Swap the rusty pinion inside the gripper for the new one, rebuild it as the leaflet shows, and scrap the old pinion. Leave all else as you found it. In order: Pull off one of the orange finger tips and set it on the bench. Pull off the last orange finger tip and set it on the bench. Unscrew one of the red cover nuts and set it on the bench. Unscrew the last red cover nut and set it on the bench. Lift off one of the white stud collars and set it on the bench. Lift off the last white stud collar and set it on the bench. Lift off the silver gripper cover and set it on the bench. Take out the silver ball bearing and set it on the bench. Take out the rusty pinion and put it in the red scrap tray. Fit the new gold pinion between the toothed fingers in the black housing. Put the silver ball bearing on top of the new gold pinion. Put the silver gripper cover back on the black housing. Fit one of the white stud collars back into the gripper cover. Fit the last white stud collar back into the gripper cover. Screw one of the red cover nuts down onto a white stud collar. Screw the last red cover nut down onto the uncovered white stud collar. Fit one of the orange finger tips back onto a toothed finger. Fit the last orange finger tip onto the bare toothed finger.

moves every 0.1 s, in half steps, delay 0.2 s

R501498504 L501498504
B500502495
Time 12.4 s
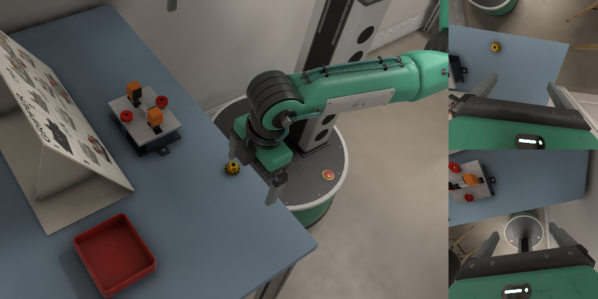C551 R482668492499600500445499583110e512648573 L535687382500600500555501417110e622631416

B499508482
B497517464
B496525449
L504498499 B496530438
B497532432
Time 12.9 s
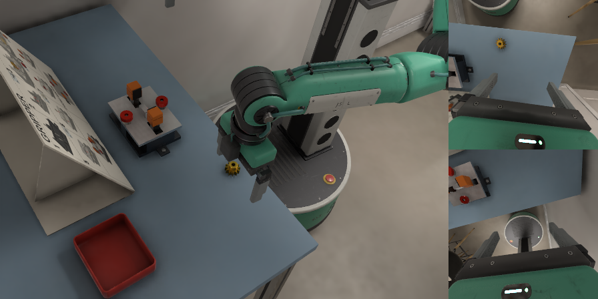C551 R481668499500600500453500588110e519648576 L524687385500600500548501412110e614631410

B497531432
B497528439
B497523450
B498516466
R503498504 L503496504 B499508483
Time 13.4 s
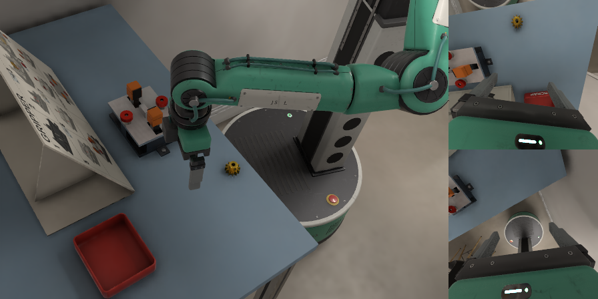C551 R483668512500600501473499596110e537648581 L500687392500600501527501404110e593631397

hold
hold
L496494521500518500500
L490490541500540500500
L482486563500564500500
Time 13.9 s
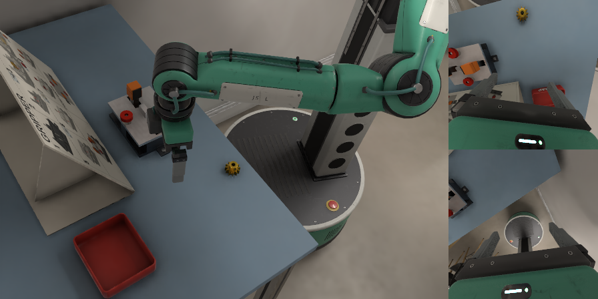C551 R484668515500600501476499597110e539648581 L496687395500600501520501402110e590631396

L478484580500582500500
L476480591500592500500
L476480591500592500500
L477482586500586500500
L479486578500578500500
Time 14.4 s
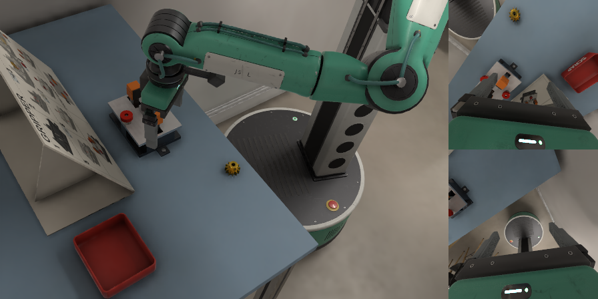C551 R484668514500600501476499597110e539648581 L491683415500600500451500413110e582628396

L487496554500554500500
L494504530500530500500
L499506515500514500500
hold
hold
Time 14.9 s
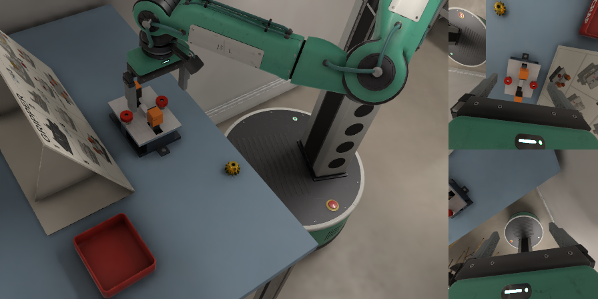C551 R484668514500600501476499597110e539648581 L488683427500600500419500442110e576627397

L502498502
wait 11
L503496504
hold
hold
hold
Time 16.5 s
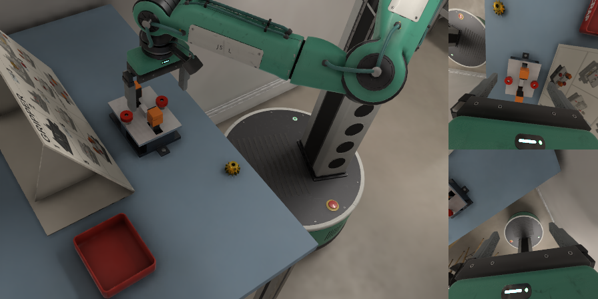C551 R484668514500600501476499597110e539648581 L488683427500600500419500442110e576627397

L499514504500500500460
L497532505500500500460
L495546505500500500460
L495550503500500500460
L497550505500500502476
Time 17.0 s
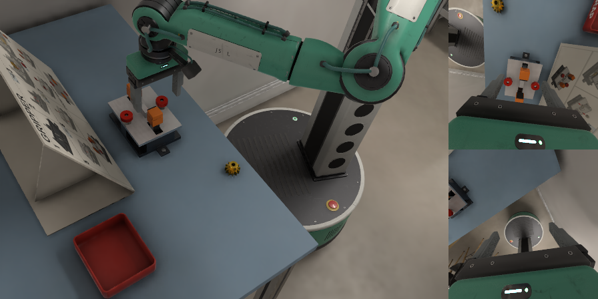C551 R484668515500600501476499597110e539648581 L487689427500600500419500442064e576629399

L500546502
L502534502
L502524502
hold
L500502502
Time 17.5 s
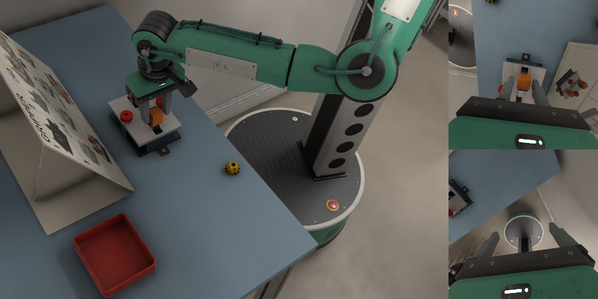C551 R484668514500600501476499597110e539648581 L486700427500600500419500442040e576631402

hold
L502498502500500500460
hold
hold
hold
hold
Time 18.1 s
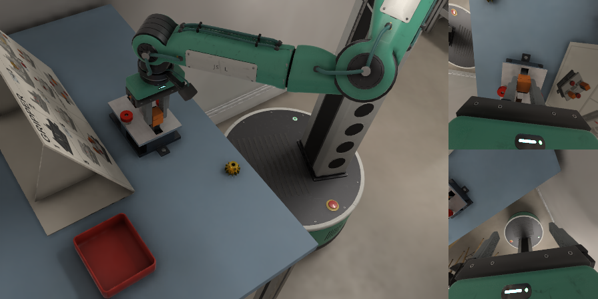C551 R484668515500600501476499597110e539648581 L486700427500600501419500442026e576632402

hold
L500484502
L500468502
L500456502
L502452502
L504450499
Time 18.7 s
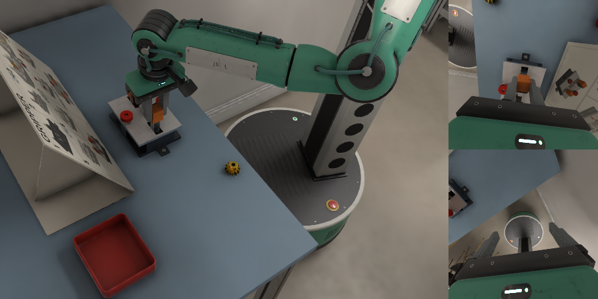C551 R484668514500600501476499597110e539648581 L486696427500600500419500442025e576630401

L510444490
L535474460
L555510431
L553552430
L540582449
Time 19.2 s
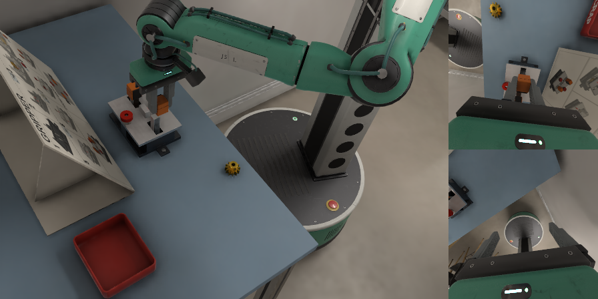C551 R484668515500600500476499597110e539648581 L492689419500600500419500442025e582627394

L530594467
L522584477498500500500
L514562487
L507540492
L504518497
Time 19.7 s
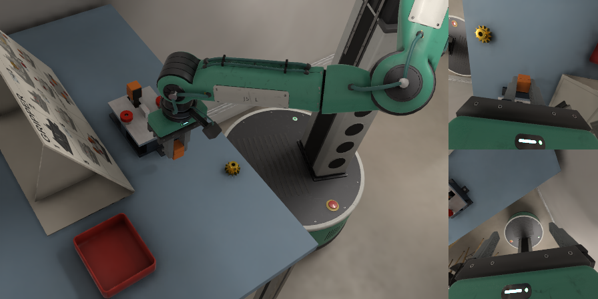C551 R484668515500600501476499597110e539648581 L499709410500600500419500442025e588630395

hold
hold
hold
L501508504
L503520504
L503524504
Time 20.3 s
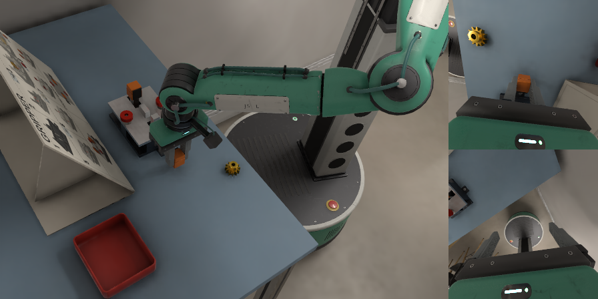C551 R484668514500600501476499597110e539648581 L499712409500600500419500442025e588630396

L502518502
L500508502
L500502502500500500515
hold
hold
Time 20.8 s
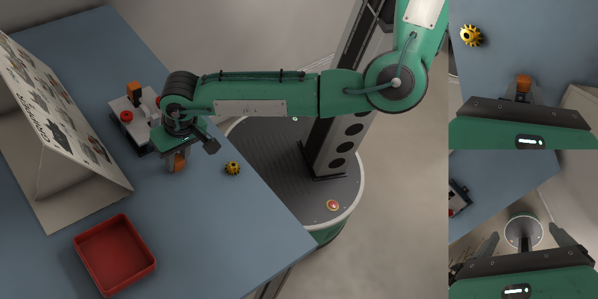C551 R484668514500600501476499597110e539648581 L499717409500600500419500442025e587632397

hold
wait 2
L502476502
L501452504
L496426509
L488410519
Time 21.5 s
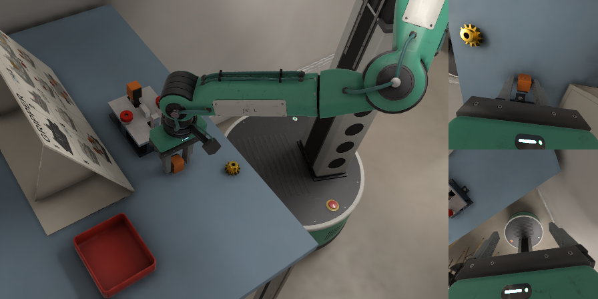C551 R484668514500600501476499597110e539648581 L499714409500600500419500442040e588630396

L476402534
L464406552
L450434572
L438464586
L432486596
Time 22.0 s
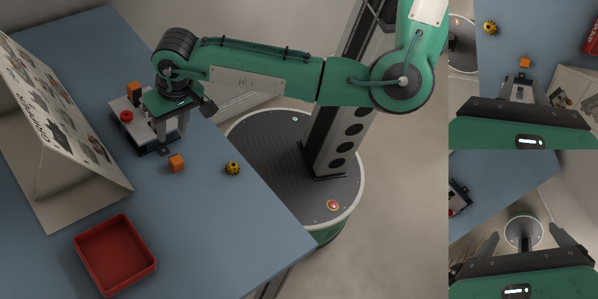C551 R484668514500600501476499597110e539648581 L493692417499600500419500442040e582628395

L432496596
L436504593
L443510581
L464528552
L486546521
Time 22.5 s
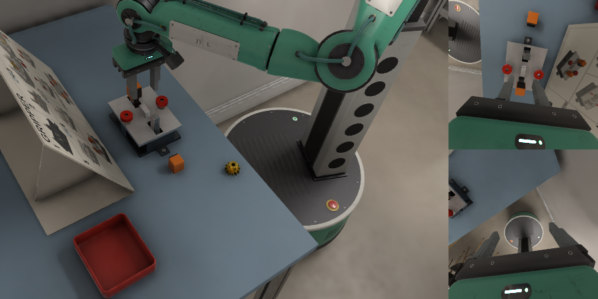C551 R484668515500600501476499597110e539648581 L476690441500600500419500442040e563631411

L502546502
L504532499
L502514500
L502504502
hold
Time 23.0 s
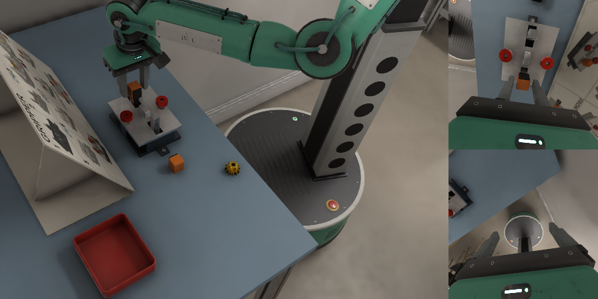C551 R484668514500600501476499597110e539648581 L473700445500600501419500442040e561633416

L502498502498500500460
hold
hold
hold
hold
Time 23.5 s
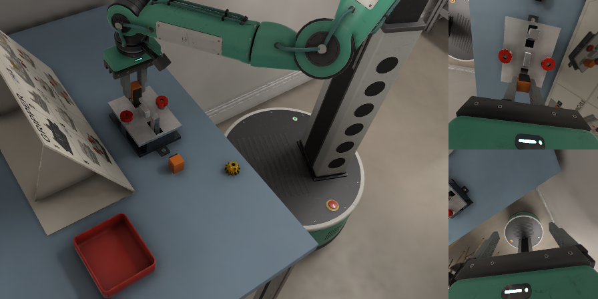C551 R484668515500600501476499597110e539648581 L473700446500600500419500442025e561633416

hold
L500482502
L500468502
L500458500
L502454502
L504450507
L506446521
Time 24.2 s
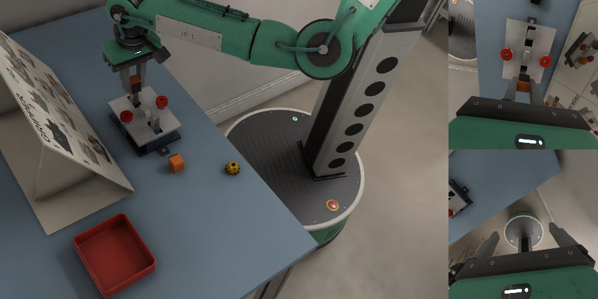C551 R484668515500600501476499597110e539648581 L473694446500600500419500442025e561632414

L514474558
L519510592
L518552594
L515582572
L510594547
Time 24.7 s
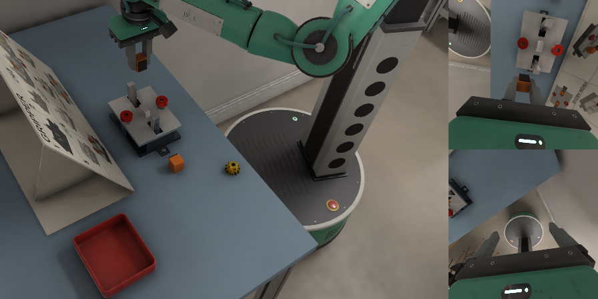C551 R484668515500600501476499597110e539648581 L476692461500600500419500442025e560634420

L508588529
L504562511
L505540505
L504520501
L502506502
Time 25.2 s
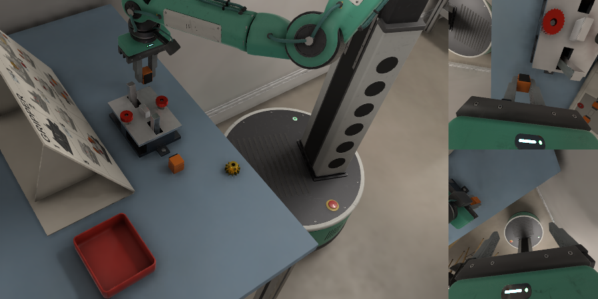C551 R484668515500600501476499597110e539648581 L477711468500600500419500442025e560639429

hold
hold
L502508500
L502520500
L502524502
L502518502
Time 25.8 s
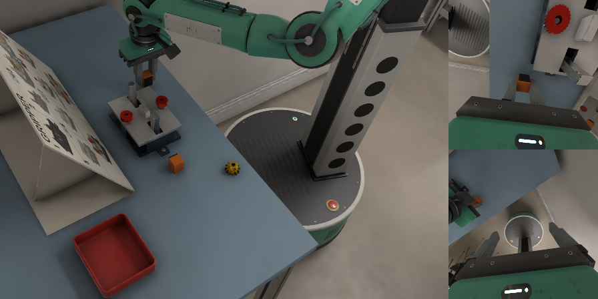C551 R484668515500600501476499597110e539648581 L477714468500600500419500442025e560639430

L502510500
L502502500500500500515
hold
hold
hold
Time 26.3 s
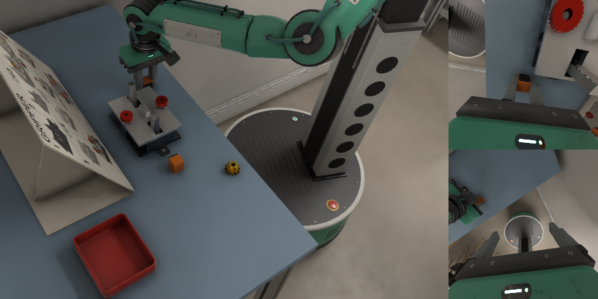C551 R484668515500600501476499597110e539648581 L477717468500600500419500442036e560639431

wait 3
L502498500
hold
L502498500
L502498500
hold
hold
L502480500
L502460500
L505438495
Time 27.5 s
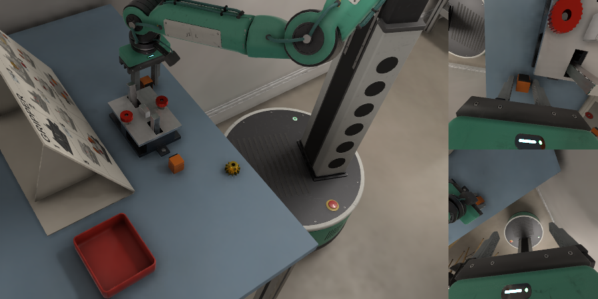C551 R484668515500600501476499597110e539648581 L477716468500600500419500442040e560639430

L510426488500504500500
L517422466500528500500
L527424445500554500500
L534430429500568500500
L537442423500570498500
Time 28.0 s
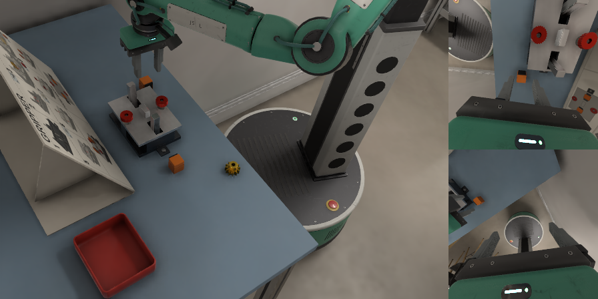C551 R484668515500600500476500597110e539648581 L480698461499600500409499458040e563635418

L535484425502564498500
L534528436502558498500
L524552458500538500500
L512552479500520500500
L505540495500508500500
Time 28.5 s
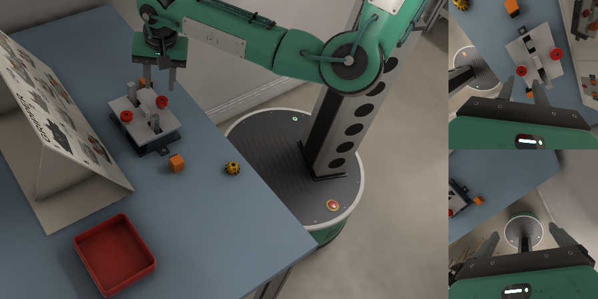C551 R484668514500600501476499597110e539648581 L488697444500600500400500509040e570628401

L502528502
L500512502
L502502502500500500460
L502498500
hold
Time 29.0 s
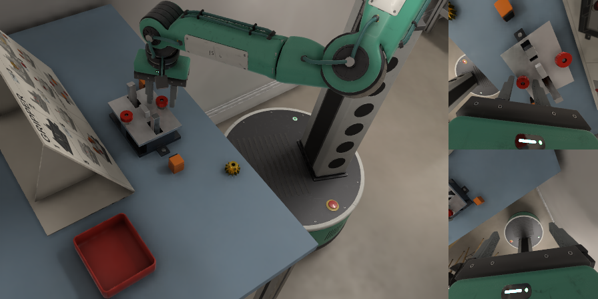C551 R484668515500600501476499597110e539648581 L489704443500600500401500513030e571630403

hold
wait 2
L500498502498454500500
L500498502498408500500
L500498502500386502500
L500498502500386502500
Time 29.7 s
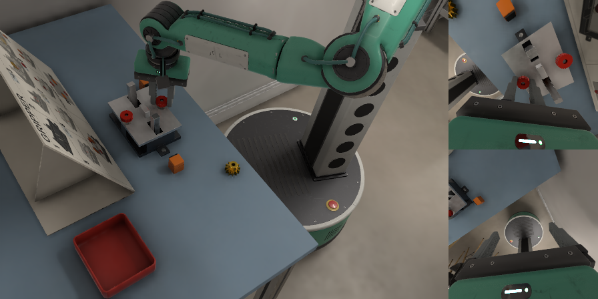C551 R484668515500600501476499597110e539648581 L489704443500600500400500493026e572632405

L500498502500386502500
L500498502498386500500
L500498502498386500500
L500498502498386502500
L501498504498388502500
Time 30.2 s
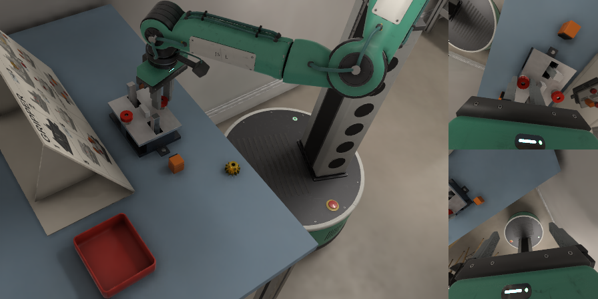C551 R484668515500600501476499597110e539648581 L489704443501600500455500411026e577640415

L501498504498386502500
L501498504498386502500
L501498504500386500500
L501498504500388500500
L501498504500388500500
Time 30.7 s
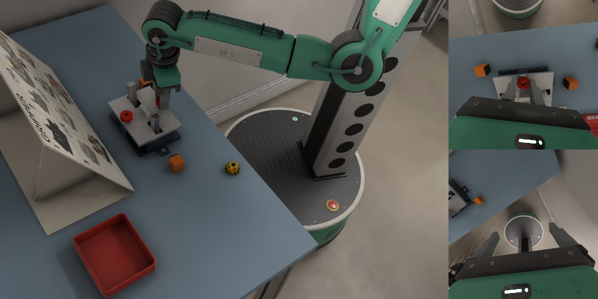C551 R484668515500600501476499597110e539648581 L489704443500600500553500415026e581648430

L501498504498388500500
L501498504498388500500e496512568
L501500504500386500500
L501500504500388502500
L501500506500386502500
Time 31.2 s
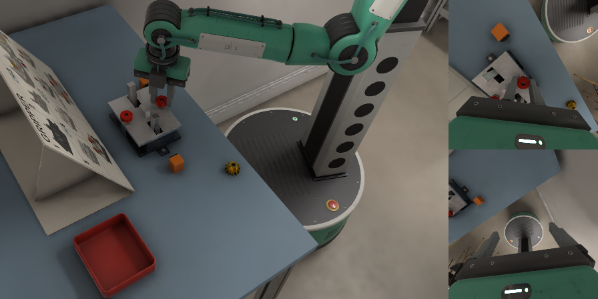C551 R484668515500600501476499597110e539648581 L489704443500600500600500499026e581652448

L503500505500394502500
L503500505500434500500e490498541
L503500505500474500510
hold
hold
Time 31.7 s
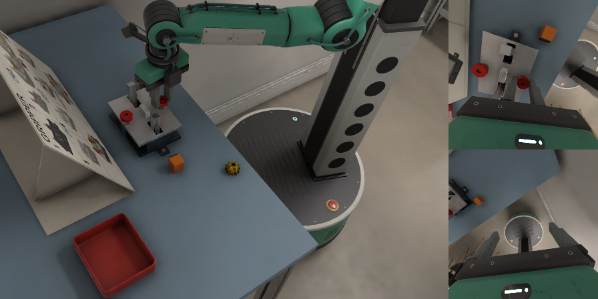C551 R484668515500600501476499597110e539648581 L489704442500600500569500572027e580652462

hold
L500498500500508500500
L500498500500548500500
L502496500500594500500
L504498499500618500500e509498418
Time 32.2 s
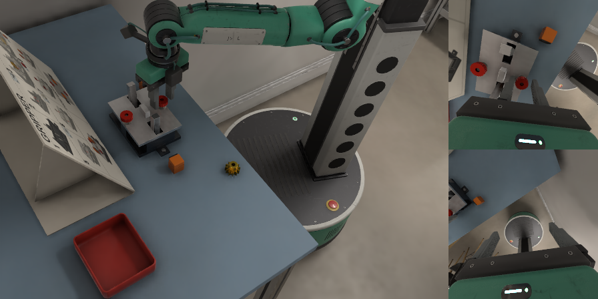C551 R484668515500600500476499597110e539648581 L489704443500600500573500569036e580652460

L504498497502622500500
L502498498502622500500
L500498500502622500500
L500498502502624500500
L502498502502622500500e491474420
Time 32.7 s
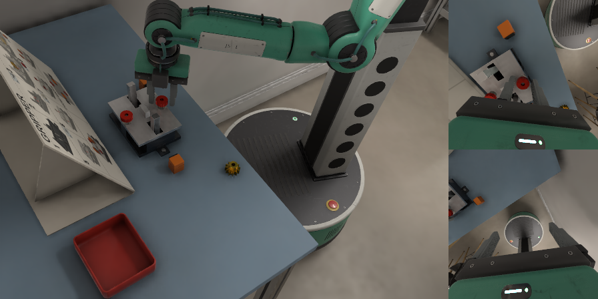C551 R484668515500600501476499597110e539648581 L489704443500600500596500470036e582650439

L502498500502620500500
L504498497500622500500
L502498500500622500500
L502496502502622500500
L500496502502622498500
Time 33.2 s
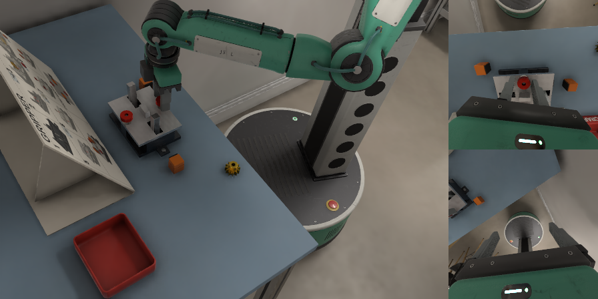C551 R484668515500600501476499597110e539648581 L489704443500600499516499401036e579643420

L500496500500622498500
L502498500500620500500
L502498500502620500500
L502498502502620500500
L500496502500622500500
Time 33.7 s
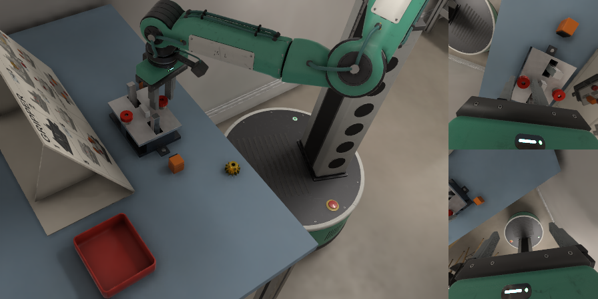C551 R484668515500600501476499597110e539648581 L489704443500600500419500441036e574635408

L500496502500624500500
L500496502500622500500
L502498500500622498500
L502498502500622498500
L502496502500622500500
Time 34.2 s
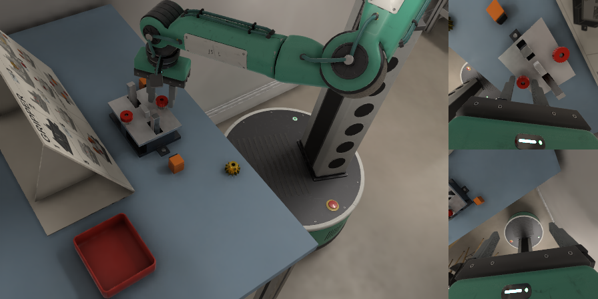C551 R484668515500600501476499597110e539648581 L489704443500600500411500545036e568625400

L500496502502622500500
L500498502500622500500
L502498500500612500464
L502498502500572500500
L502496502500530500500
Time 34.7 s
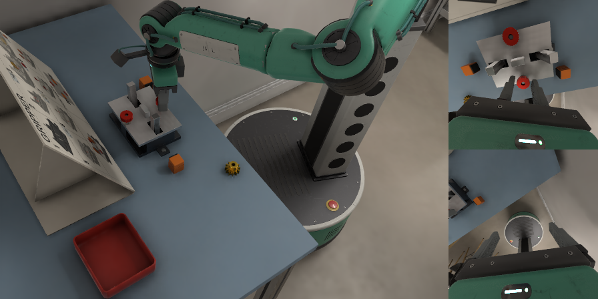C551 R484668515500600501476499597110e539648581 L489704443500600500499500600036e563617395

hold
hold
hold
L502496502500452500500
L502496502500404500500
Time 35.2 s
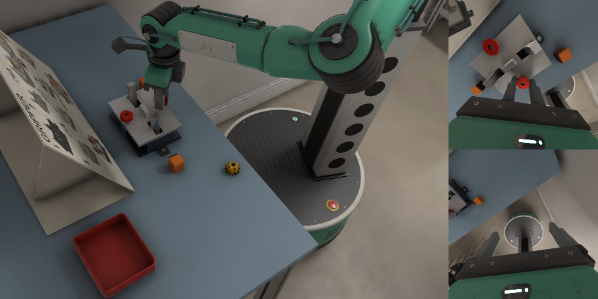C551 R484668515500600501476499597110e539648581 L489704443500600500522500598027e562617394

L502496502500380500500
L502496502500380500500
L502496502500380502500
L502496502500380502500
L502496502500380502500
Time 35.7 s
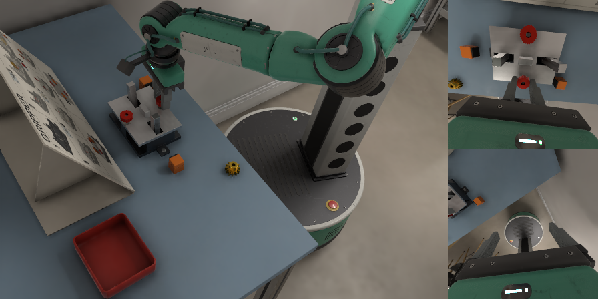C551 R484668515500600501476499597110e539648581 L489704443500600500432500573027e567624398

L502496502500382502500
L502496502500382502500
L502496502500380502500
L502496502500382502500
L502498502500382500500
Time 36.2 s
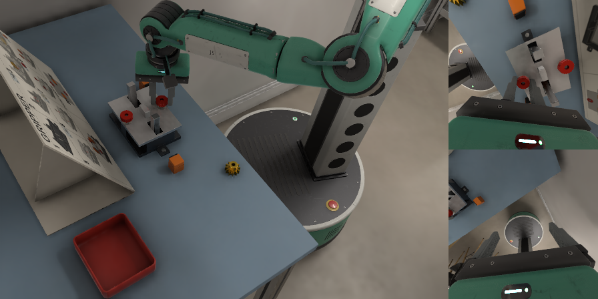C551 R484668515500600501476499597110e539648581 L489704443500600500403500474027e573632405

L503498504498382500500
L503498504498382500500
L503498504498380502500
L503498504500382502500
L503498504500382500500
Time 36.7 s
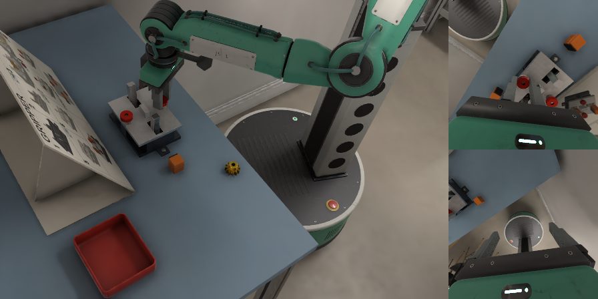C551 R484668515500600501476499597110e539648581 L489704443500600500477500403027e578641416

L503498504500382500500
L503498504500380500500
L503498504500382500500
L503498505498380500500
L503498505498380500500
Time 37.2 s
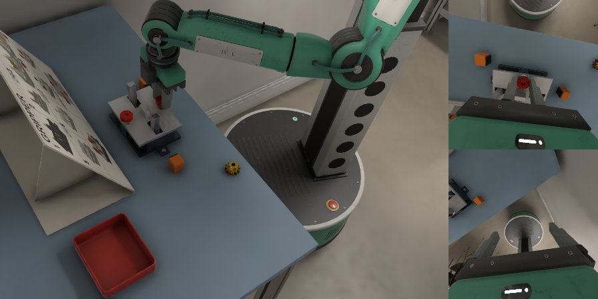C551 R484668515500600501476499597110e539648581 L489704443500600500574500433027e581648432

L503498505500382500500
L505498505500382500500
L505498505500382502500
L505498505500390502500e488504572
L505498505500430500500
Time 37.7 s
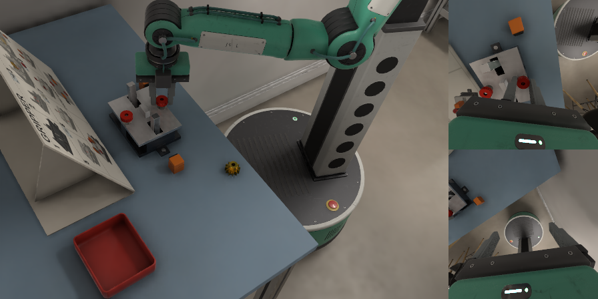C551 R483668515500600501476499597110e539648581 L489704442500600500594500534027e582652453

L505498505500474500510
L505498505500496500500
L503498505
hold
L498498502500510500500
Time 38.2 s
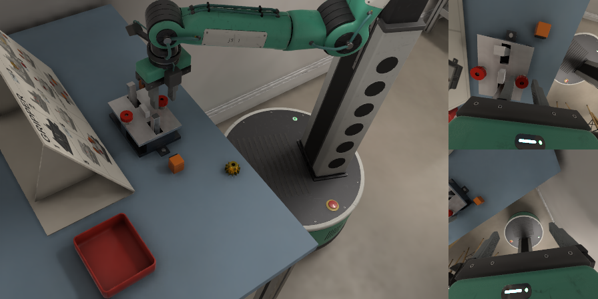C551 R484668515500600501476499597110e539648581 L489704443500600500579500562037e581652459

L498498500500550500500
L500498500500594500500
L502498498500618500500e505492415
L504498499502622500500
L504498497502624500500
